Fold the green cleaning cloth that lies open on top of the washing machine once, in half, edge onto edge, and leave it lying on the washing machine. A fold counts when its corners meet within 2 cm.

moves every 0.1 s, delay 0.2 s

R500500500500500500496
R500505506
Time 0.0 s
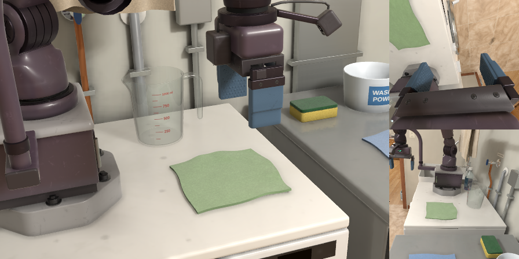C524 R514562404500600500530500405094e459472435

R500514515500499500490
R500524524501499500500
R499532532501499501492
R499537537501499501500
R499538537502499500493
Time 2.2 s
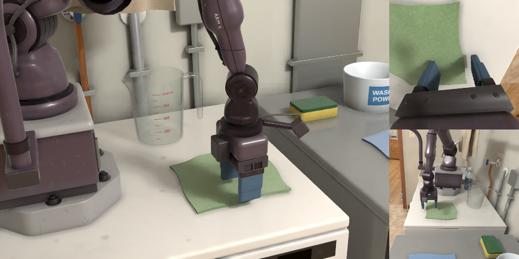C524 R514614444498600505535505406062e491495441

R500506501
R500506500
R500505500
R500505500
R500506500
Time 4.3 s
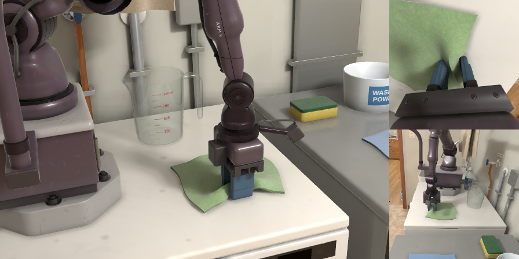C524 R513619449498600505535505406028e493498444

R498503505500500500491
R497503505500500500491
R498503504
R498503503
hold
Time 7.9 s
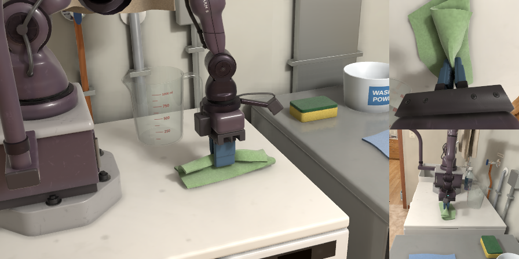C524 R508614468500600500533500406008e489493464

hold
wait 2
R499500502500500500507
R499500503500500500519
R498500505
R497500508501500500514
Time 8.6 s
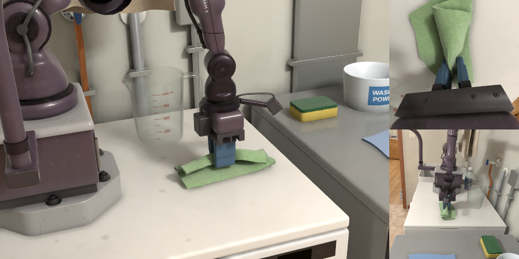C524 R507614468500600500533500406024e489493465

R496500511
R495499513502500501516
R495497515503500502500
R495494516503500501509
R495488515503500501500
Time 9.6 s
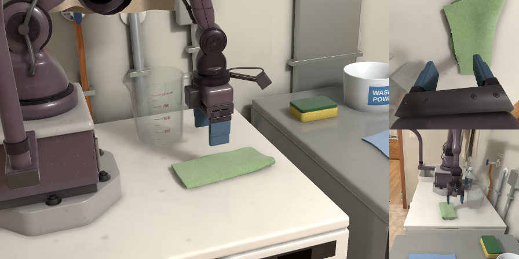C524 R503605480498600507533507406070e481486465

R496459474497500499500
R498464469497500499500
R499471469
R499479473498500500500
R500489485
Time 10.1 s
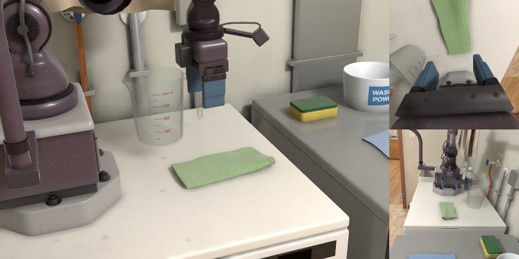C524 R501580467500600503533503406070e460471458

R500497495
hold
hold
hold
hold
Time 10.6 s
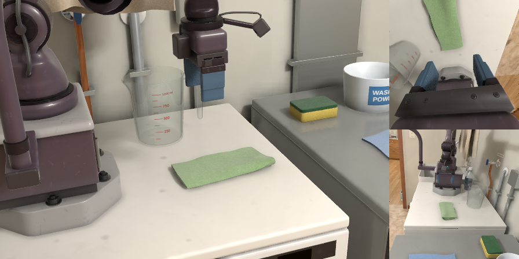C524 R500576462499600501534501406070e454469455

hold
hold
hold
hold
hold
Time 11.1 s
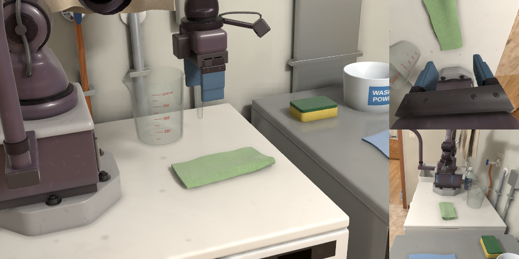C524 R500576462499600501534501406070e454469455

done
